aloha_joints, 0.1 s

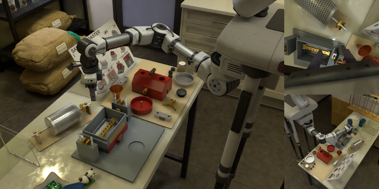R joints 16 103 -83 89 -77 97 37, 711 274 178, -1 0 -100, 61 -79 0, 60. Torso joints 685. Base. Camera -4 982 947, 43 -66 -62, -84 -55 0
[0.274, 1.799, -1.453, 1.554, -1.338, 1.692, 0.647, 0.55, 0.685, 0.000, 0.000, 0.000]

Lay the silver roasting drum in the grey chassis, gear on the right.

[0.125, 1.763, -1.495, 1.327, -1.402, 1.686, 0.291, 0.85, 0.685, 0.000, 0.000, 0.000]
